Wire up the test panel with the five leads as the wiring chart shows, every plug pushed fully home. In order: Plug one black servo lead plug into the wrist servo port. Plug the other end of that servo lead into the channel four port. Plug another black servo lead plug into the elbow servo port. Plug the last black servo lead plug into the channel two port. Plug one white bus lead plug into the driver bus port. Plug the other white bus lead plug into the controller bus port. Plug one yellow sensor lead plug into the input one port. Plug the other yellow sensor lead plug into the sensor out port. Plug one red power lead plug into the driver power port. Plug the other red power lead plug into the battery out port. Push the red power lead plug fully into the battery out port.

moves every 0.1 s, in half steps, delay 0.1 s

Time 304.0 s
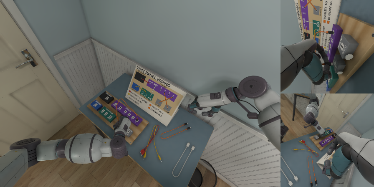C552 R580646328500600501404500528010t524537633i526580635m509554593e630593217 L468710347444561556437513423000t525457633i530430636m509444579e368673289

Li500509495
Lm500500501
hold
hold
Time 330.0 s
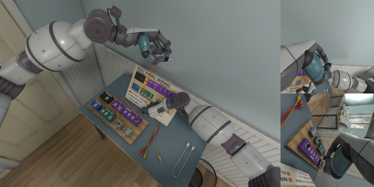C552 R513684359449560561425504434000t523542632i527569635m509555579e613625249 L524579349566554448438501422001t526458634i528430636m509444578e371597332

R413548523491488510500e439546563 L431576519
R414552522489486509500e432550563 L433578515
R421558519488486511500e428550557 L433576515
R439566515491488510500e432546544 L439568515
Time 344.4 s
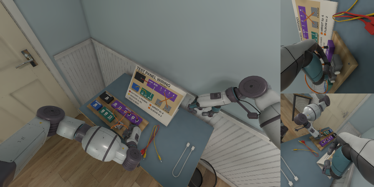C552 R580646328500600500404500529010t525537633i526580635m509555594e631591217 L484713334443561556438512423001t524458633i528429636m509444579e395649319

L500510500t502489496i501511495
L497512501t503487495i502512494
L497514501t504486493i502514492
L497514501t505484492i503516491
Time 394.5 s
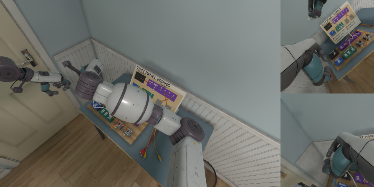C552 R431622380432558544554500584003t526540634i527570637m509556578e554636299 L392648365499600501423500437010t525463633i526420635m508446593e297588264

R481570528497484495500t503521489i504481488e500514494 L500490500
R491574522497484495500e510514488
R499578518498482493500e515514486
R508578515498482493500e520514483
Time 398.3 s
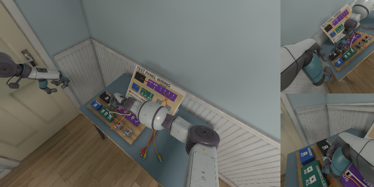C552 R451717385439579496489497599002t527540634i527570636m509556578e569638290 L392645365499600500422500437010t525463633i526420635m508446593e297588264

R496514499i500497498m500500503
R496514499t498503498m500499504
R496516499t499503499m500499504
R496516499m500499503
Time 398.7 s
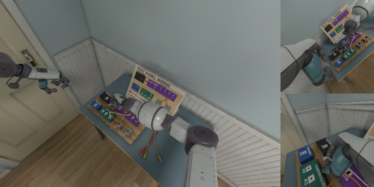C552 R451719385439579496489497599003t526539633i527570636m509555582e568638290 L392645365499600500422500437010t525463633i526420635m508446593e297588264

R498516499m500500502
hold
hold
R498508499t499504499
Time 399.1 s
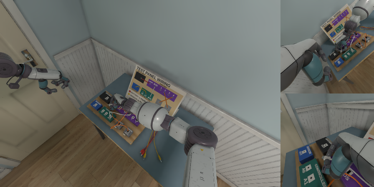C552 R450720385439579495489497599003t526539633i527571636m509555584e568639290 L392645365499600500422500437010t525463633i526420635m508446593e297588264

Rt499506498i501495498m500500501
Rt500512496i502489495
Rt501518492i503483491m500500499
Rt502521490i504481489m500501497
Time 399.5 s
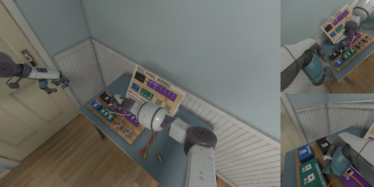C552 R450720385439579496489497599002t525540633i527570636m509554585e567640290 L392645365499600500422500437010t525463633i526420635m508446593e297588264

R500500500i503481488m500500496
R500488500501502498500m500500496
R503476499502504494500m500501497
R505474497502508486500t503517492i503484491m500501498
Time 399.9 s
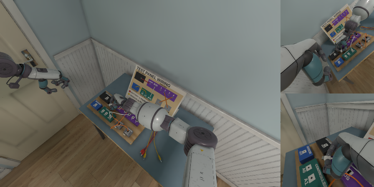C552 R450719385440580496490497599002t524540633i528570636m509555580e568640290 L392645365499600500422500437010t525463633i526420635m508446593e297588264

R506482495503514476500t502513495i502488494m500501497
R504486495503518470500t502511496i502490495m500500498e489508503
R505486497502518467500t502513494i503488493m500500499
R507486498502518467500t502515493i503486492m500500501
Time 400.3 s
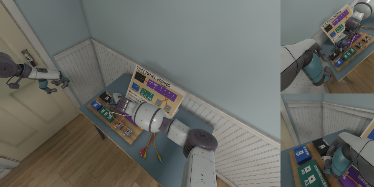C552 R452715384455589504500496600003t524540634i527570636m509556577e568642288 L392645365499600500422500437010t525463633i526420635m508446593e297588264

R509488497502520467500t503517492i503484491
R508488496500520466500t503519491i501483490
R509490497498518466500t504520490i502481489e460478534
R508492494496518465500e455476536
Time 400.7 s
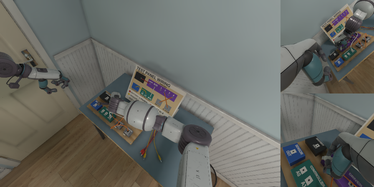C552 R456713384479597509513494599002t523540634i527570636m509556578e562641292 L392645365499600500422500437010t525463633i526420635m508446593e297588264

R510492495496518465500e451478535
R508494494494518467500e446482533
R509492497494520467500e442480532
R510494495494520467500
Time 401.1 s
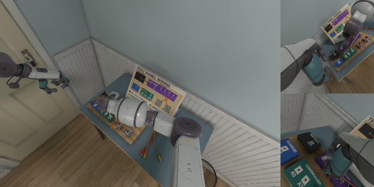C552 R459711383503600507525493597002t523540634i528569636m509556578e553636299 L392645365499600500422500437010t525463633i526420635m508446593e297588264

R508494494492518466500
R509494497490518465500
R509494497490520465500
R509496497489520467500
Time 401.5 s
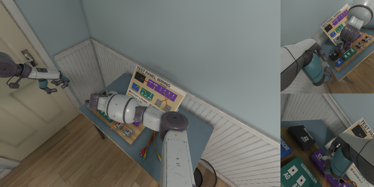C552 R463710382527596499537491593002t523540634i528569636m509556578e541634305 L392645365499600500422500437010t525463633i526420635m508446593e297588264

R509496497489518469500e429486520
R511496497487518469500
R511496497487518469500e425504506
R510498495487518469500e425518498
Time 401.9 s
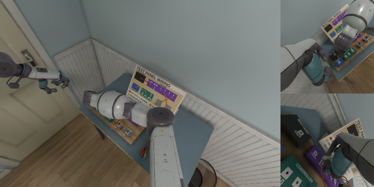C552 R466708380547587485547490588002t523540634i528569636m509556578e526631308 L392645365499600500422500437010t525463633i526420635m508446593e297588264

R510498495484518470500e423512499
R510502495484518470500e420498502
R509504497484518470500e413468511
R509506499485516474500e413460511
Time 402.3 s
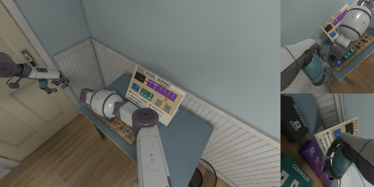C552 R470708378561573468557488582002t523540634i528569636m509556578e510633308 L392645365499600500422500437010t525463633i526420635m508446593e297588264

R508502502488514479500e420472502
R504508499491510487500
R503512499
R503510499499500497500t504519491i503483490
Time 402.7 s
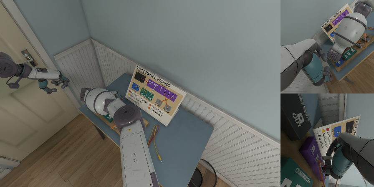C552 R471709378566561457562487577002t523540634i528569636m509556578e494628309 L392645365499600500422500437010t525463633i526420635m508446593e297588264

Rt504515493i502486492m500500499
Rt503511495i501490495
Rt503510496i502491496
hold
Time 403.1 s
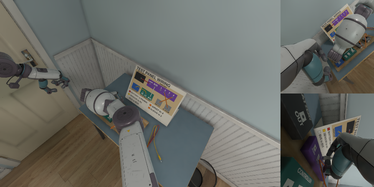C552 R472710378567560457562486577003t524540634i527570636m509556577e492629308 L392645365499600500422500437010t525463633i526420635m508446593e297588264

Rm500500501
hold
hold
hold
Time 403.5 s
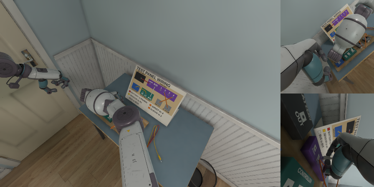C552 R472710378567560457562486577003t524540634i528570636m509556578e492629308 L392645365499600500422500437010t525463633i526420635m508446593e297588264

hold
hold
R491500508500502500500
R485500514499502502500e462512486
R479500514499502502500t502511495i502489494e453514483
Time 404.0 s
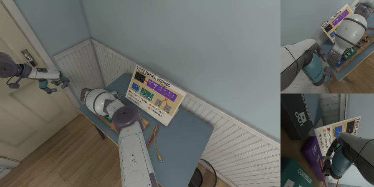C552 R471710378567560456562487577003t524540634i528570636m509556578e490630308 L392645365499600500422500437010t525463633i526420635m508446593e297588264

R480502517t502513494i502487492e449514482
R476504518501500503500t502515493i502486491e443526474
R488510511499502502500t503517492i502484490e449536468
R506514500498502499500t503519491i503483489e481530480
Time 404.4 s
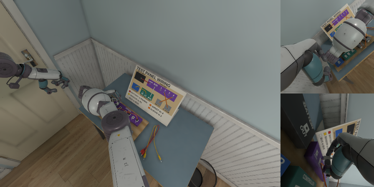C552 R466710382565561455564488576003t524540633i528570636m509556578e479633303 L392645365499600500422499437010t525463633i526420635m508446593e297588264

R516516490501502498500t503521490i503481488
R518506491t503519491i503483490
R518502489t503515494i503486493m500500499e553506512
R514500488t502511496i501490495e548482521
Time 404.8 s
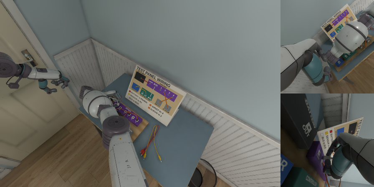C552 R468712381564561454566488575002t524540633i528569636m509556578e480638301 L392645365499600500422500437010t525463633i526420635m508446593e297588264

R515500486t502513494i500488493e539462529
R514500490t503515493i497486491e523468520 L498500499
R508500496497502501500t502518492i502484491m500500501
Rt502517492
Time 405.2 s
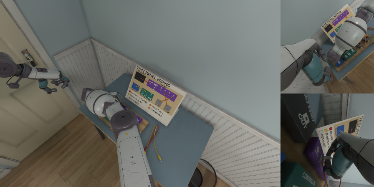C552 R472713378565561454565487575003t524540634i527570636m509556577e489634306 L392645365499600500422500437010t525463633i526420635m508446593e297588264

Rt502515494i503486493
R499498502t502510496i502490495m500500499
hold
Rm499500500
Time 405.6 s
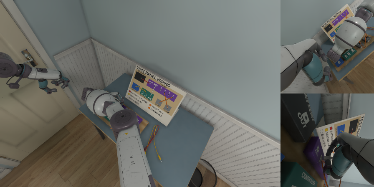C552 R472713378564561453565489575002t523540634i529570636m509556578e489633306 L392645365499600500422500437010t525463633i526420635m508446593e297588264

Rm500500501
hold
R498500499507502498500
R499500497512504495500
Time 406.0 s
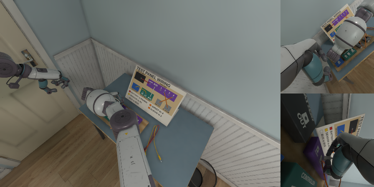C552 R472713378564561453566489575003t523540634i528570636m509556578e489633306 L392645365499600500422500437010t525463633i526420635m508446593e297588264

hold
R500502500503500499500
R499506502
R500510500
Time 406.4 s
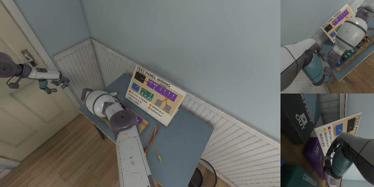C552 R472713378565562455566483573003t523540634i528570636m509556578e489634306 L392645365499600500422500437010t525463633i526420635m508446593e297588264

R501510498
R501510498t503512495i502489494e500514494
R501512498t503514494i502487493e499518491
R503514499t503516493i502485492e499518491
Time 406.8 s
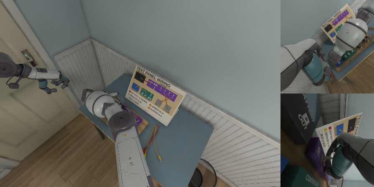C552 R472714378565562456566483573003t523540633i528570636m509556578e487635305 L392645365499600500422500437010t525463633i526420635m508446593e297588264

R503514499t503517493i502484491e498516493
R503516499t504519491i503482489e496514492
R503518499t506521490i504480488
R503518497t506520491
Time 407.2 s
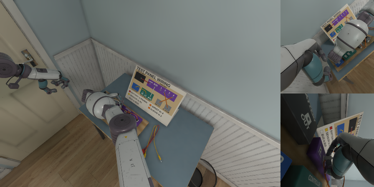C552 R472715378564562456567483573002t520541633i529570636m509556578e487638303 L392645364499600500422500437010t525463633i526420635m508446593e297588264

hold
R503514499
hold
hold
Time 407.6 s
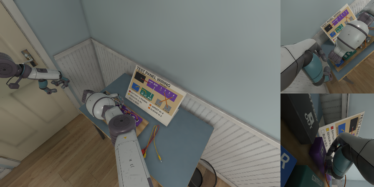C552 R472717378564562456567483573002t519541633i527570636m509556578e486638303 L392645365499600500422500437010t525463633i526420635m508446593e297588264

hold
R503506499
R501504498500500500500i504481489
Rt506514494i502487492m500499503
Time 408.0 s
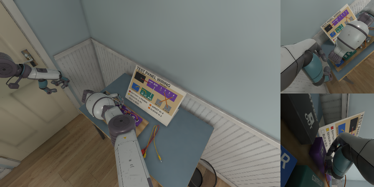C552 R472717378564562456566483573002t519541633i527570636m509556578e486639303 L392645365499600500422500437010t525463633i526420635m508446593e297588264

R500504500t505504498i500500497m500498509
Rt505497500i499509499m500499508
Rt505496501i499510500m500498510
Rt505495502i499509501m499501509
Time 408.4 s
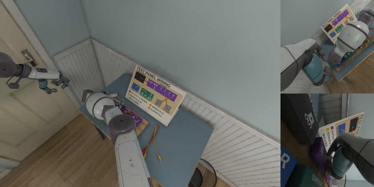C552 R471717378564563456567483573003t521541632i527573634m509554585e486639303 L392645365499600500422500437010t525463633i526420635m508446593e297588264

Rt504495502i499504501m499501508
R500504500t505496501i500501500m499502506
Rt505496502i500499500
Rt505496502
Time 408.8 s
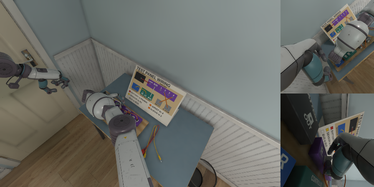C552 R472716378564563456566483573009t522538632i526581635m508554593e486638303 L392645365499600500422500437010t525463633i526420635m508446593e297588264

R497502501t505496502m500501502
R491484510t505496502
R483460522t505497502m500501501
R487432534t502499501m500500499
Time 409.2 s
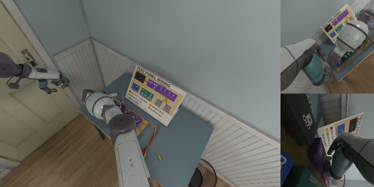C552 R471715379564563456566483573012t526535634i526580635m508555596e485638303 L392645365499600500422500437010t525463633i526420635m508446593e297588264

R496414539t498502499m500500498
R510408541t497503499m500499497e510436528
R523408541502498501500e529420536
R533406535503494503500e568408544
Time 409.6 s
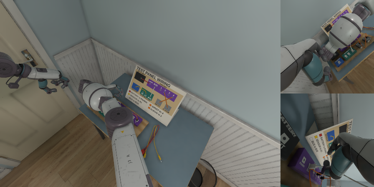C552 R470698387564562456566483573012t526535634i526580635m508555594e484627308 L392645365500600500422500437010t525463633i526420635m508446593e297588264

R540408525504488508500e602408544
R547418510505482512500t499500500e630418534
R552424499505478516500e645436520
R561434485505476518500e655434508 L508514496
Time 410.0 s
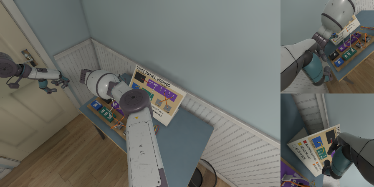C552 R478678393566567465560483578010t525537634i526580635m508554593e505608316 L392645365500600500422500437010t525463633i526420635m508446593e297588264

R575444473505476518500e658414496 L518532491498500499500
R585454461504474520500e663420481 L529552486495502496500
R589460454502474521500e669442462 L544568480494504494500
R592468447502472521500e668460445 L556576473494504494500
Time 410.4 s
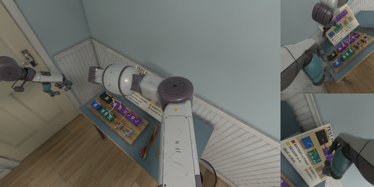C552 R494666389562576481545486588010t524537634i526580635m508554593e540591315 L396651363501600498422500437010t525463633i526420635m508446593e298589266

R591470442502472521500e664468431 L563570471494504494500
R588470437502472521500e658470417 L569564467492506493500
R585472434500472521500e651478404 L576558463492506493500
R564474449499478518500e613484418 L561540471494504494500
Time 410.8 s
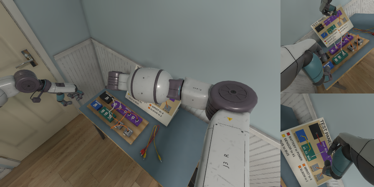C552 R513659377552585496526489596010t524537634i526580635m508554593e575583301 L409667356505600492420500440010t525463633i526420635m508446593e301594272

R529488473 L528518485
L503506497
hold
R497502503
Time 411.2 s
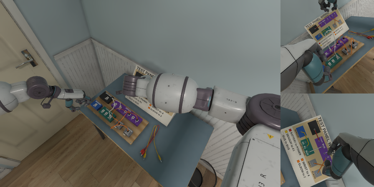C552 R521656370545589500517491598010t524537634i526580635m508554593e590581290 L418672352508599489419500442010t525463633i526420635m508446593e304597276

hold
hold
R507502498 L504498499
hold
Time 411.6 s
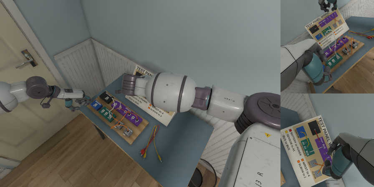C552 R520656370545589500518491598010t524537634i526580635m508554593e590581290 L418672352508599489419500442010t525463633i526420635m508446593e303596276

hold
hold
hold
R535486469500486508500 L538514480497502497500
